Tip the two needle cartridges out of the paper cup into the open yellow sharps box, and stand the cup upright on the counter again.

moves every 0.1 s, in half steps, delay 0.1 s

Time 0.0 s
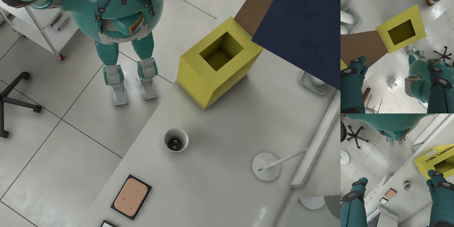C573 R475694385500600500597500523126t500425646i512574647m488574647e410673387 L555694411500600500403500477126t500575645i512426647m488426647e491673418

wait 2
R503506493500504500500
R505514482499508498500
R507522471498514497500e497514481
R509530463495520496500e498520472
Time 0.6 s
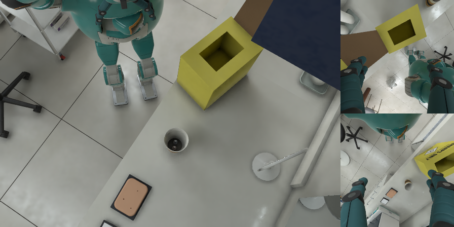C573 R476697381501600499599499516126t500425646i512574647m488574647e410674384 L555694411500600500403500477126t500575645i512426647m488426647e491673418

R512540453495526496500
R513548445494530495500e494530463
R515556437494534492500e493540454
R515564429492538488500e489546452
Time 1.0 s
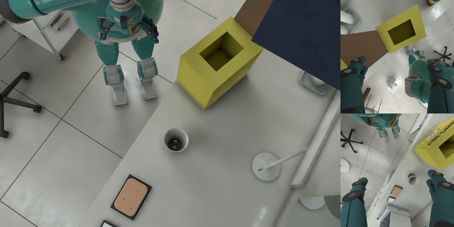C573 R479706371504600495600496498126t500425646i512574647m488574647e409678379 L555694411500600500403500477126t500575645i512426647m488426647e491673418

R514574425491542487500e486552451
R515578422492544484500e484558451
R515582422492546481500e481564450
R515588422490546478500e477570452
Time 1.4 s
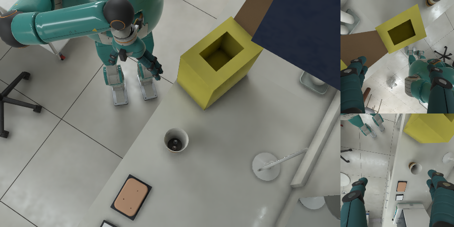C573 R483724352513598485591482462126t500425646i512574647m488574647e405694365 L555694411500600500403500477126t500575645i512426647m488426647e491673418

R513592423490548475500e473576453 Le500500500
R511594427493548471500e470584455
R512584432494548466500e465580466
R506600438497548463500e464598464
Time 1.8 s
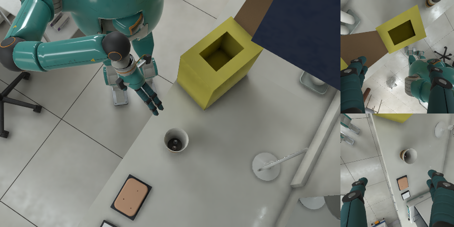C573 R486745335525593473565463434126t500425646i512574647m488574647e399712356 L555694411500600500403500477126t500575645i512426647m488426647e491673417

R507586447496546459500e459592475
R506584455498544458500e458594480
R503572464500542454500e456592489
R500566476504538452500
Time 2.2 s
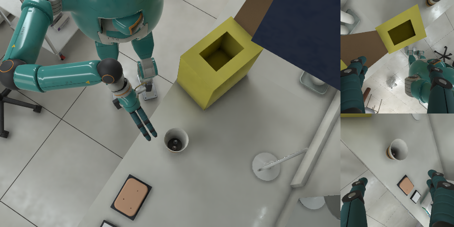C573 R487763325542581460525447419126t500425646i512574647m488574647e390732351 L555694411500600500403500477126t500575645i512426647m488426647e491674417

R498558482505534451500e450590505
R496552493507532449500
R493544500510528450500
R491534508510524450500
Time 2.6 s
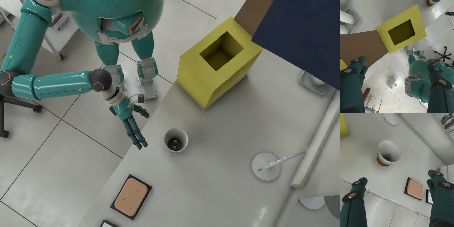C573 R487774323559564451484450415126t500425646i512574647m488574647e379751354 L555694411500600500403500477126t500575645i512426647m488426647e491673417

R488526518511520452500e453572527
R487520523512516453500e453562530
R486512526511514456500e456556532
R484506530512510461500e460552534
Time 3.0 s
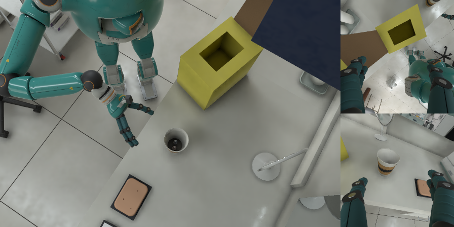C573 R484778327572545447458468415126t500425646i512574647m488574647e369766360 L555694411500600500403500477126t500575645i512426647m488426647e491673417

R482504531511506463500e460546534
R484502530511506466500e466538532
R486500529510504472500e473532531
R487496528508502476500e476526528
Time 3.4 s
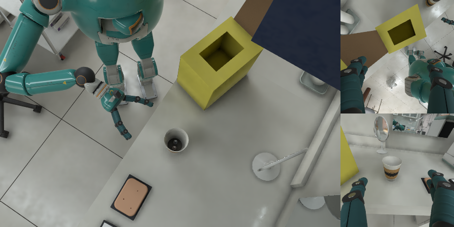C573 R481778334579530447448487415126t500425646i512574647m488574647e361774367 L555694411500600500403500477126t500575645i512426647m488426647e491673417

R489498527507500478500
R490496521506500484500e482516520
R494498516505500487500
R496498512e491506508
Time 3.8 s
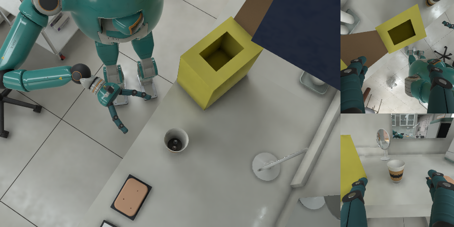C573 R479777339583522448447499415126t500425646i512574647m488574647e357779372 L555694411500600500403500477126t500575645i512426647m488426647e491673417

R499500506502500496500
hold
hold
R502504499
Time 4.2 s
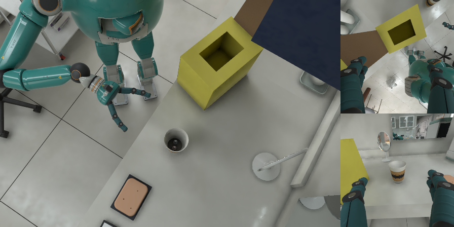C573 R479777340583521448447500415126t500425646i512574647m488574647e357779372 L555694411500600500403500477126t500575645i512426647m488426647e491674417

R503510498
R508518494499500498500
R513524491498500497500
R519528489
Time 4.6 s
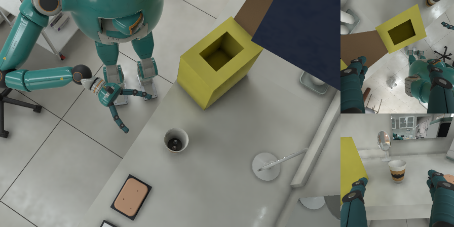C573 R481780339583519448447500415126t500425646i512574647m488574647e359783374 L555694411500600500403500477126t500575645i512426647m488426647e491674417

R525530488498500497500
R529536483497500495500
R534540479e534534504
R543538474498500497500
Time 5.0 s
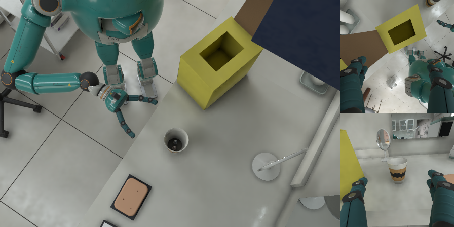C573 R487788335584516448447500415126t500425646i512574647m488574647e365791375 L555694411500600500403500477126t500575645i512426647m488426647e491674417

R546534469497500495500
R548530467497500495500
R550526466497500495500
R554522466e557516491
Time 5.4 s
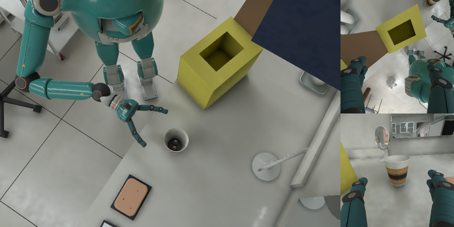C573 R498795328584512448447500415126t500425646i512574647m488574647e376798375 L555694411500600500403500477126t500575645i512426647m488426647e491674417

R555518467498500497500
R554516469
R550514471
R544510475
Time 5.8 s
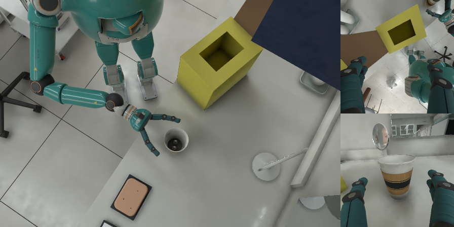C573 R508798321585510448448500415126t500425646i512574647m488574647e386800373 L555694411500600500403500477126t500575645i512426647m488426647e491674417

R537508480
R528504484
R517502489
R508502494
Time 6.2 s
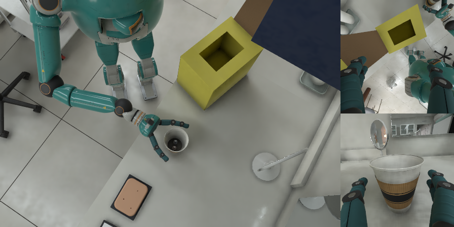C573 R516799317585510448448500415126t500425646i512574647m488574647e396799371 L555694411500600500403500477126t500575645i512426647m488426647e491674417

hold
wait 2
R499500498t500508500i500492500m500492500
R499500496t500506500i500495500m500495500e499494496
Ri500496500m500496500
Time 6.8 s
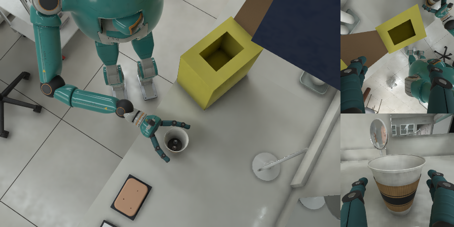C573 R517800316585510448447500415123t500429646i512569647m488569647e396799371 L555694411500600500403500477126t500575645i512426647m488426647e491674417

Rt500503500i500496500m500496500
hold
Rt500503500i500496500m500496500
Rt500503499i500497499m500497499
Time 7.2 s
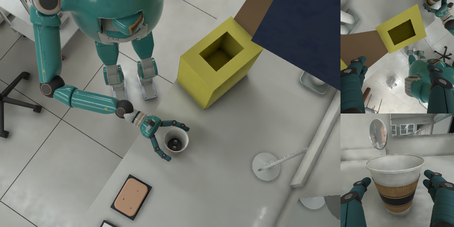C573 R517799316585510448447500415113t500434646i512564647m488564647e396799371 L555694411500600500403500477126t500575645i512426647m488426647e491674417

Ri500497499m500497499
Rt500503500i500496500m500496500
Rt500503500i500495500m500495500
Rt500504500i500495500m500495500
Rt500504500i500495500m500495500
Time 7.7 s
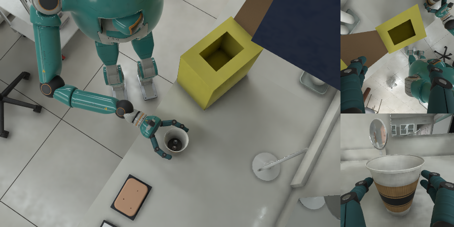C573 R517799316585510448447500415101t500439645i512557647m488557647e396799371 L555694411500600500403500477126t500575645i512426647m488426647e491674417

Rt500503500i500495500m500495500
Rt500503500i500495500m500495500
Rt500503500i500495500m500495500
Rt500504500i500495500m500495500
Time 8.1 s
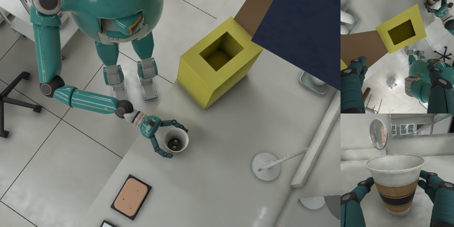C573 R517799316585510448447500415092t500443645i512552646m488552646e396799371 L555694411500600500403500477126t500575645i512426647m488426647e491674417

Rt500504500i500495500m500495500
Rt500504500i500495500m500495500
Rt500504500i500495500m500495500
Rt500504500i500495500m500495500
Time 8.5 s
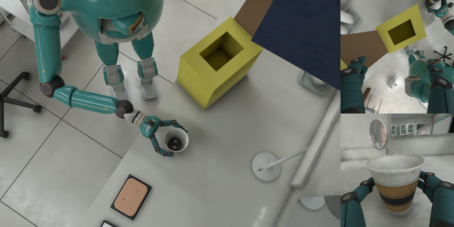C573 R517799316585510448447500415083t500447645i512547646m488547646e396799371 L555694411500600500403500477126t500575645i512426647m488426647e491674417

Rt500505500i500495500m500495500
Rt500505500i500495500m500495500
Rt500505500i500495500m500495500
Rt500499500i500499500m500495500
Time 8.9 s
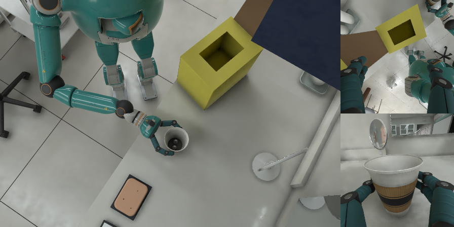C573 R517799316585510448447500415072t500452645i512542647m488540646e396799371 L555694411500600500403500477126t500575645i512426647m488426647e491674417

Rt500499500m500495500
Rt500502500i500499500m500499500
Rt500507500i500496500m500498500
Rt500509500i500495500
Rm500496500
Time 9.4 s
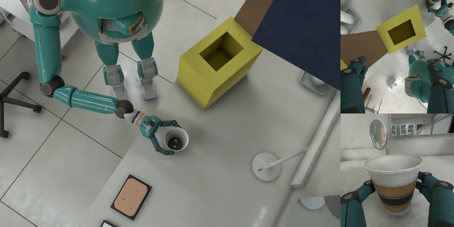C573 R517799316585510448447500415069t500454645i512541647m488539647e396799371 L555694411500600500403500477126t500575645i512426647m488426647e491674417

Ri500495500m500495500
Ri500494500
R500494500
R500486500
R499476503
R498466504
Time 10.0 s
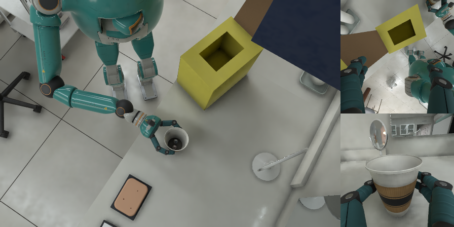C573 R517797316585510448447500415067t500454645i512540647m488537647e396797369 L555694411500600500403500477126t500575645i512426647m488426647e491674417

R498454501
R502444499t500506500i500494499m500494499e495462472
R500436500
R497430502
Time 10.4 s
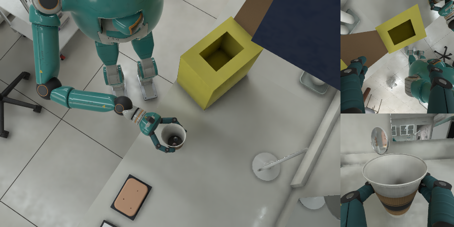C573 R516786316585510448447500415063t500457645i512538647m488536647e395790364 L555694411500600500403500477126t500575645i512426647m488426647e491674417

R500422507e496446469
R504414509500498500500
R506414513
R508418516500498500500
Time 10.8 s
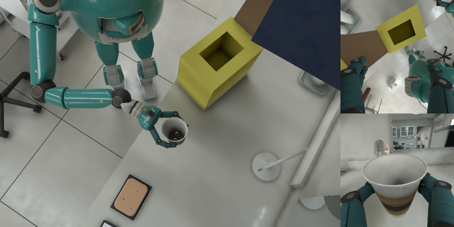C573 R517771318585510448448500415061t500457646i512537646m488535646e395781359 L555694411500600500403500477126t500575645i512426647m488426647e491673417

R511420519e513446477
R513424520500498500500
R515426522500496500500
R517426525e520448484
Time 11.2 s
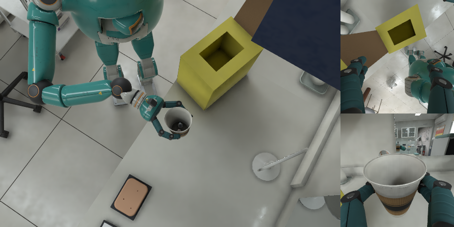C573 R519752322586510450449500414061t500458646i512537646m488535646e398767353 L555694411500600500403500477126t500575645i512426647m488426647e491674417

R516434528500498500500
R518444534500498500500
R521452541498498501500
R525458544498496501500e531468496
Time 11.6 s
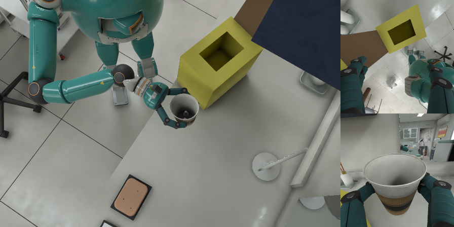C573 R523738329587510451451500413060t500458646i512536646m488535646e404758351 L555694411500600500403500477126t500575645i512426647m488426647e491674417

R527464547495496503500
R528472549489496505500
R530482552486496507500
R530488555484496508500e536472502
